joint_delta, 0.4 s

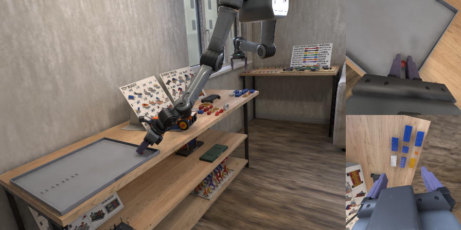R joints 2 8 34 99 18 -106 18, 359 -524 984, 0 0 -100, -94 -34 0, 94. L joints 18 9 95 47 -27 -32 131, 348 678 786, 61 35 -71, 50 -86 1, 17. Torso joints 615. Base. Camera -443 1392 1250, 60 -75 -29, -79 -60 -11

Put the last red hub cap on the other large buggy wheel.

R499499500501500500500500 L484479442636504308523491
